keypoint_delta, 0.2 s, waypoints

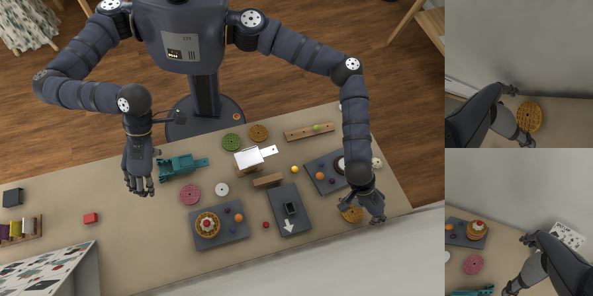R -199 671 205, 0 100 0, -13 0 -99, 96, tips 15 -12 123, 21 106 124, 4 106 125, -13 107 122, -28 104 102. L 438 881 132, 0 100 1, -79 -1 61, 96, tips 15 10 124, 24 -104 125, 7 -104 125, -10 -40 66, -22 -39 59. Camera 932, -2 92 38, 100 2 0

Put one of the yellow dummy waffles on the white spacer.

R500500500 L500501501501501500501499499t500500500i500500500m500500500r500500500l500500500
